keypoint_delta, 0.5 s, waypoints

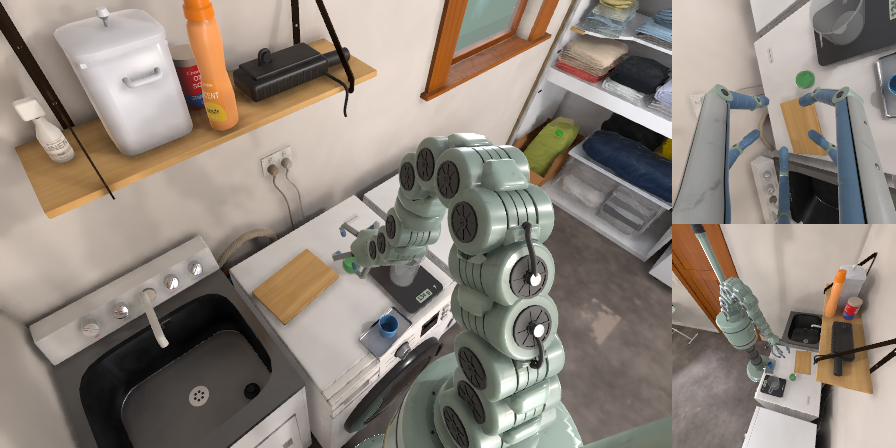R 73 871 630, -20 79 58, -54 40 -74, 78, tips 0 -46 192, 43 -14 191, 27 37 191, -26 36 191, -43 -14 192. Camera 2060, 2 77 63, 100 -3 0

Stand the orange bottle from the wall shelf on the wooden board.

R433344515469468520449463522t500499500i500500500m500500500r500501500l499500500
